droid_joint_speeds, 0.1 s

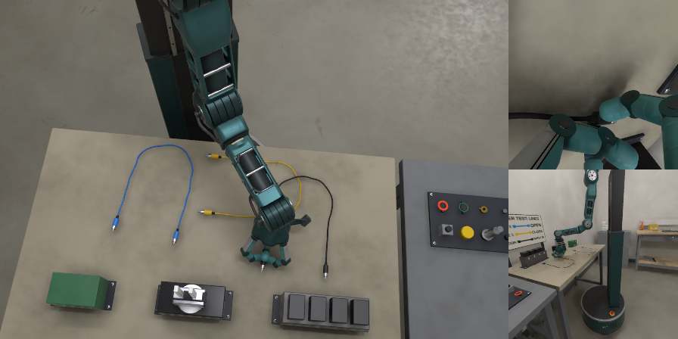R joints -13 3 80 6 -90 42, 433 43 820, 45 -25 -86, 75 -41 52, 24, tips 0 30 107, 14 8 135, -14 8 135. Torso joints 824. Base. Camera 617 -91 2020, -33 14 -93, 29 96 4

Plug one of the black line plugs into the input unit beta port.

[0.00, 0.00, 0.00, 0.00, 0.00, 0.00, 0.94, 0.000, 0.000, 0.000, 0.000, 0.000, 0.000, 0.000, 0.000, 0.000, 0.000, 0.000, 0.000, 0.00]
